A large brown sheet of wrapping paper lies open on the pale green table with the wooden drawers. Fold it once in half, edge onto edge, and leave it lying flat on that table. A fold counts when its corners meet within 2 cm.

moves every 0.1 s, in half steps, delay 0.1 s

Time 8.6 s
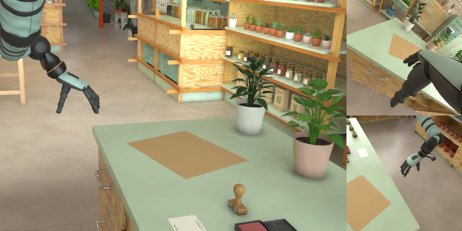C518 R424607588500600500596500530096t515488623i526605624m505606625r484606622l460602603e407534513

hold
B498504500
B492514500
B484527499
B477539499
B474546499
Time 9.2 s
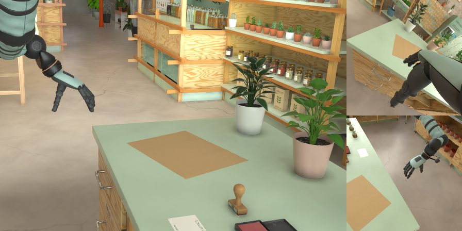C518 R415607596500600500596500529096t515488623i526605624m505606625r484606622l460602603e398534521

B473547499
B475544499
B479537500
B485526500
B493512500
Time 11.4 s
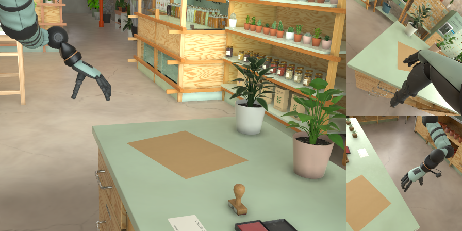C518 R432603621498600500598502520096t515488623i526605624m505606625r484606622l460602603e398534545

R642484488502510498500
R641484480502510498500
R639484471500510498500
R633484465500510498500
R623484461500510498500
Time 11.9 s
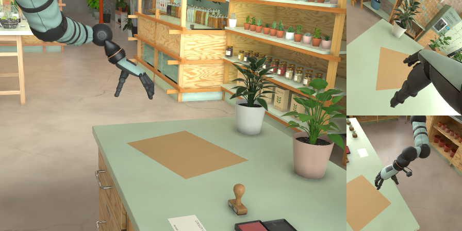C518 R471599616499600500599501511096t515488623i526605624m505606625r484606622l460602603e417534545

R609486457500508498500
R597486458500506496500
R583490460500506496500
R565490468500506498500
R549492475500504498500
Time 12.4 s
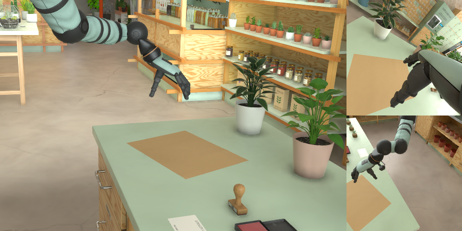C518 R503595603501600500600499503096t515488623i526605624m505606625r484606622l460602603e433534541

R530494485500502498500
R512498490
R502500498
hold
hold
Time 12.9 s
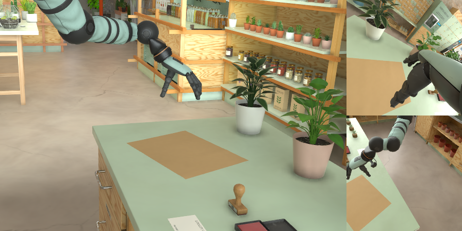C518 R509594600501600500600499501096t515488623i526605624m505606625r484606622l460602603e435534540

R500500500
R500506500e500506500
R500518500e500518500
R500532500e500532500
R500542500e500540500
R500550500e500542498
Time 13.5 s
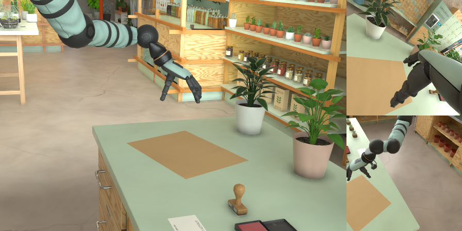C518 R509600600501600500600499501096t515488623i526605624m505606625r484606622l460602603e435540540

R500548500e500540498
R500542500e500540500
R500538500e500540500
R500540500e500540500
R500540500e500540500
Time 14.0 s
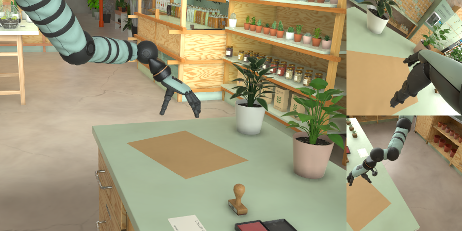C518 R509612600501600500600499501096t515488623i526605624m505606625r484606622l460602603e435551540

R500540500e500540500
R500538500e500540500
R500538500e500540500
R500540500e500540500
R500538500e500540500
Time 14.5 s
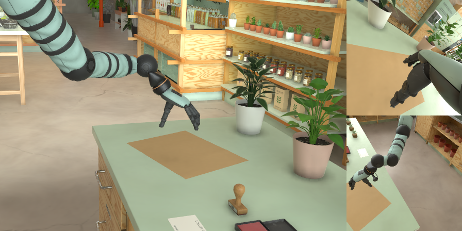C518 R509622600501600500600499501096t515488623i526605624m505606625r484606622l460602603e435560540

R500538500e500540500
R500538500e500540500
R500530500e500538502
R500518500e500528502
hold
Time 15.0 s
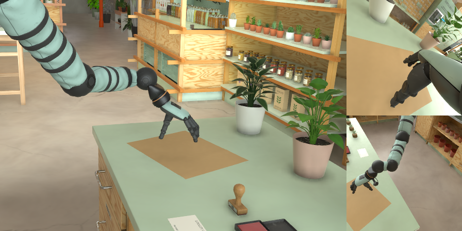C518 R509633600501600500600499501096t515488623i526605624m505606625r484606622l460602603e435572540

hold
hold
hold
hold
R504528498
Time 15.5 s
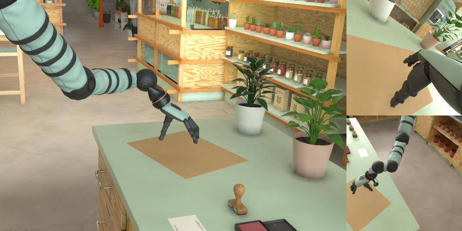C518 R509633600501600500600499501096t515488623i526605624m505606625r484606622l460602603e435573540

R506554494
R504554492
R502540498
R502528502
R500522500
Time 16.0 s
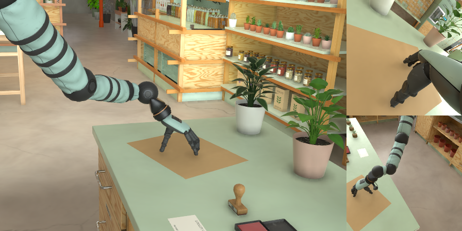C518 R510645600501600500600499501096t515488623i526605624m505606625r484606622l460602603e436574539

R500512500
hold
R496508498500500502500
hold
R498508496500498502500
R498508486500492502500m500500501
R501506472500486502500t501501500
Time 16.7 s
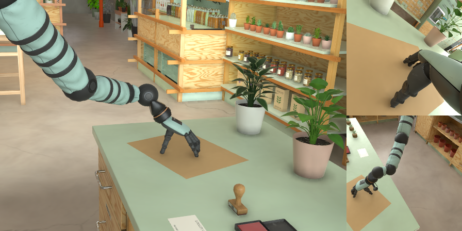C518 R510645599502600500600498503096t515488623i526605624m505606625r484606622l460602603e436575537

R501506456500478502500
R503508446500470502500
R503508442500468502500
R503506442500468502500t500499500
R501506442500468502500
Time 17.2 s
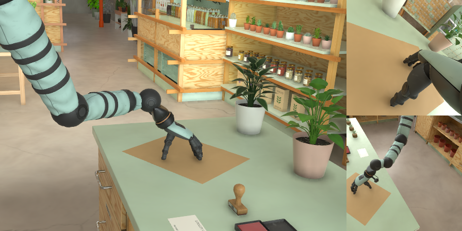C518 R512645587502600501595498530096t516488623i526605624m505608625r484606622l460602603e432589517

R503506444500468502500m500498501
R503506446498466502500
R503506446498466502500
R503506446500468502500t499499499m500498500
R503506446500468502500
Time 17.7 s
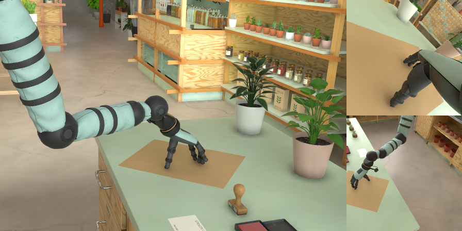C518 R513645574502600501583498556096t516488623i526605624m505608626r484606622l460602603e430595502

R503506448500468502500
R505506450500468502500
R505506450500468502500t499501500m500497501
R505504450500468502500t500502501
R503504452500468504500t500503501m500496501
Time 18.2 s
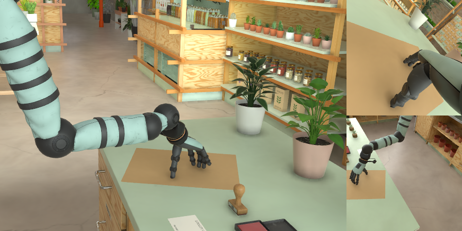C518 R515646560502600502560497580096t515487622i526605624m505608625r484606622l460602603e433596491

R503506454498468504500t500504501
R505506454498466502500t500505501
R503506454500468502500
R503506460500474502500m500495500
R503504470500482502500
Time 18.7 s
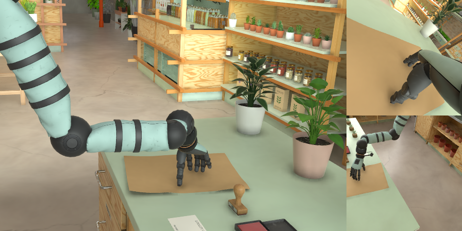C518 R516645549501600502535498594095t518495624i526605624m505604626r484606622l460602603e444593487

R500496482500490502500t496497499m500501500
R498484494t497506502i500499501m500498500r500498500l500499501
R500472502500506500500t499509501i500495501m500495500r500495500l501496502
R500470506500516500500t500512501i499492501m500491500r501492500l501494503
R498480508500522500500t501509499i499492500m500490500r501491500l501493503
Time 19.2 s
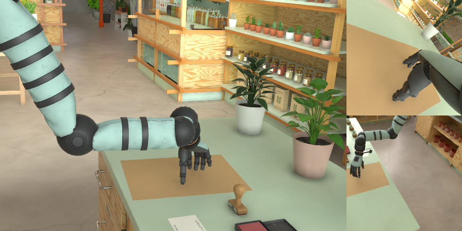C518 R516641547500600502535498594084t514500625i525600626m505600625r484602622l461599605e446592487

R498488508500524500500t501508499i500495498m500490500r501490500l501494503
R498492508500524500500t500508500i500497498m500490500r501490500l501494502
R498496510500524500500t500507500i500496499m500490500r501490500l502493502
R498496510500524500500t500506500i499493500m500489500r501490500l502491501
R498498508498524498500i499490500m500494500r501489500l502491501
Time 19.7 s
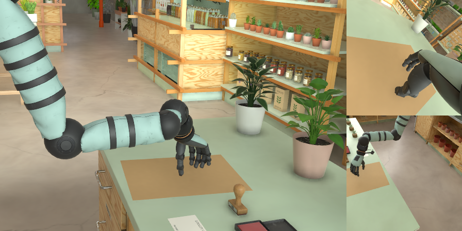C518 R515638550500600502555499583058t515514625i524590625m505583625r486586622l463588609e439595487

R498498508500524498500i499490500m500495500r500495500
R496498508500526500500t500502500m500496500r500495500l501495500
R498498508500526500500t500503500i500495500l501496500
R498500510500524498500t500505500l501496500
R498500508498524498500t501519496i499490498m500494498
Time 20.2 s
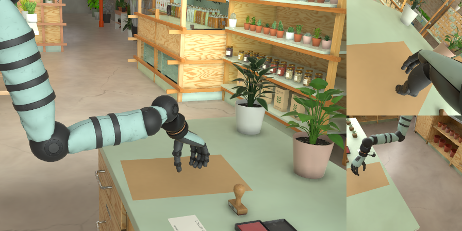C518 R515638553500600502575499566042t515519624i523577625m505575625r487576622l466577609e428598489

R498500508498524498500t499500500i500498500m500500499
R498500508500524498500t500494501m500502501
R498502508500524500500m500503501
R498502510498524500500
R498502510498526498500t500499500
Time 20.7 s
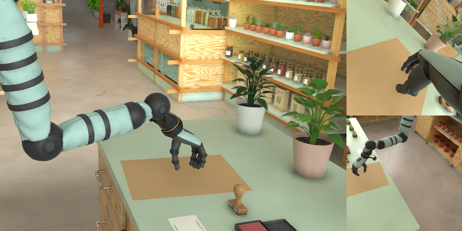C518 R514638554500600501588499548041t515519625i523575625m505575625r487576622l466576610e424598491

R498502508500526498500
R498502506498522500500
R500500506498514500500
hold
hold
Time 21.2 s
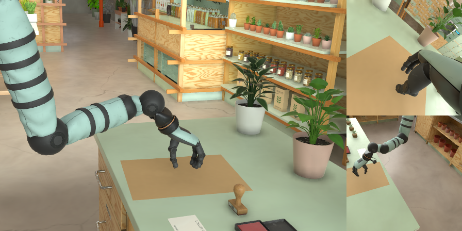C518 R513638557501600501595499531041t515519625i523575625m505575625r487576622l466576610e425597497

hold
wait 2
R502500500
R504500500 B499499500
R506500502 B497499500
R508502502 B495500500
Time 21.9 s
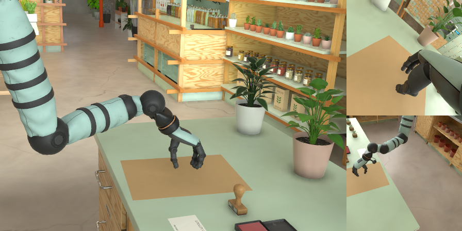C518 R514638556501600500595499531041t515519625i523575625m505575625r487576622l466576610e426597497

R510500504 B494500500
R514500504 B493500500
R518500504 B492500500
R518500506 B490500500
R520498509 B489499500
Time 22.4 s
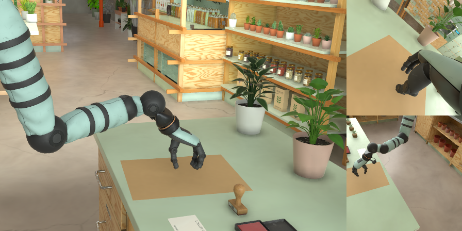C518 R514638556501600500595499531041t515519625i523575625m505575625r487576622l466576610e425596498

R522500509 B488499500
R526500509 B487499500
R526500511 B486500500
R526500509 B485500500
R528500511 B485499500
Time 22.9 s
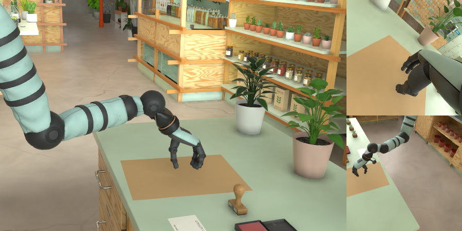C518 R514638557501600501595499531041t515519625i523575625m505575625r487576622l466576610e423594499

R530500511 B484499500
R532498511 B484499500
R530500511 B484499500
R530500509 B484499500
R530500511 B484500499
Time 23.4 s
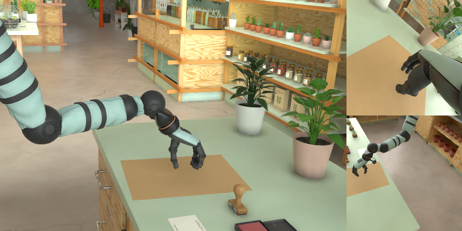C518 R514638556501600500595499531041t515519625i523575625m505575625r487576622l466576610e421591499

R528500513 B484500499
R530498511 B485499500
R528500509 B485499500
R528500509 B486499500
R524500509 B487500500
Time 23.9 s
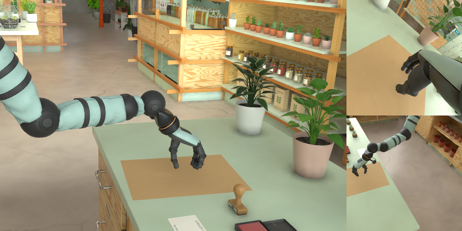C518 R514638556501600500595499531041t515519625i523575625m505575625r487576622l466576610e420587500

R524498507 B488500500
R520500509 B488499500
R518500506 B490499500
R516500504 B491500500
R516498506 B492500500
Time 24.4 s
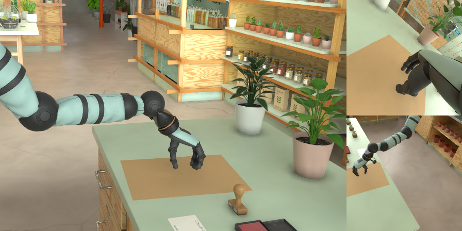C518 R514638556501600500595499531041t515519625i523575625m505575625r487576622l466576610e419582500

R512500504 B494500500
R510500502 B495500500
B496500500
R502500502
hold
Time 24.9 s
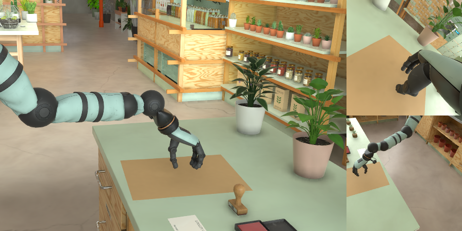C518 R513638556501600500595499531041t515519625i523575625m505575625r487576622l466576610e419580501

hold
hold
R506512508500506500500
R510524516500510500500
R510526516500508500500
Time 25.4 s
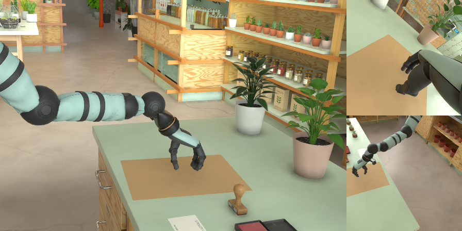C518 R515641558501600501596499527041t515519625i523575625m505575625r487576622l466576610e421578503

R506524508500506500500
R502520504
R500518504
hold
R496508498
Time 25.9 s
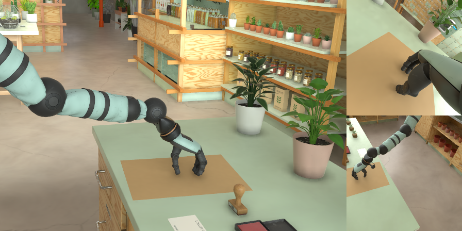C518 R516645560501600501597499525043t515517624i523575625m505575625r487576622l466576610e423575506

R486508494t501502500
R474508489
R456508485
R441508478498498500500
R433508476
